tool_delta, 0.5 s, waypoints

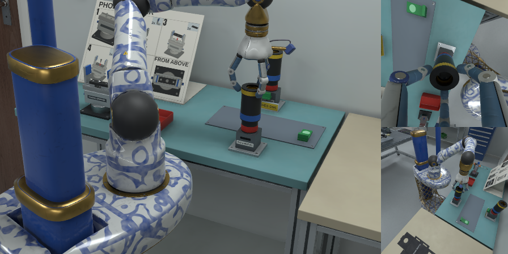R 178 583 1392, 0 100 0, -63 0 -78, 56, tips 0 -36 147, 32 17 147, -32 18 147. Base. Camera 1619, 1 45 89, 100 -2 0

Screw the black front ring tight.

R500500500500500367510t500495500i504503500m497502500 B500500500
